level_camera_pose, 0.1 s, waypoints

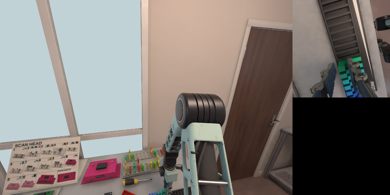R 125 684 411, 0 100 0, 18 0 -98, 27. Base. Camera 757, 0 28 96, 100 0 0
R531671353500600500518500402027 B500500500

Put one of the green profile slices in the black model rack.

R531670352500600500518500402027 B501501500
